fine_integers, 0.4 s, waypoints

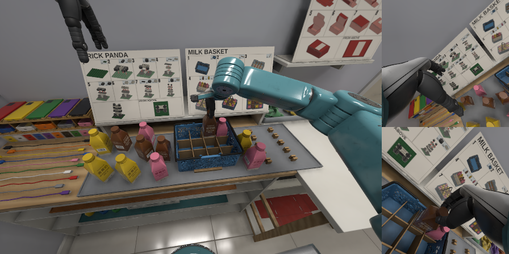R 569 -168 197, 3 -8 -100, 99 -10 4, 22, tips 16 26 125, 20 64 125, 5 63 125. L 542 148 442, 0 0 -100, -100 0 0, 96, tips 15 12 123, 21 -106 124, 4 -106 125. Camera 169 -14 516, 71 -13 -69, -18 -98 0
56853,-16781,19669,22743,20531,-415,2245,1602,2608,12460,2047,6400,12499,538,6306,12526,54232,14794,44173,22217,-22211,-3,9600,1519,1197,12310,2118,-10566,12424,410,-10619,12530

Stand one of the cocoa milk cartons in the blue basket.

56876,-16776,19079,22740,20536,-410,756,1807,5558,11439,1975,4708,11902,489,4803,11826,54233,14788,44173,22216,-22213,-1,9600,1519,1197,12310,2118,-10566,12424,410,-10619,12530
